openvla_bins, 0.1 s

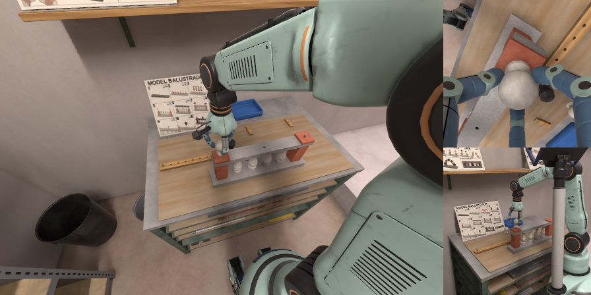R -2 -6 534, 0 64 77, -26 -74 62, 34, tips 0 -24 147, 23 12 146, -22 13 146. Base. Head -14 50. Camera 646, 0 -64 -77

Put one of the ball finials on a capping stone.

128 129 129 128 128 128 35 128 128 128 128 128 128 128 128 128 128 128 128 128 128
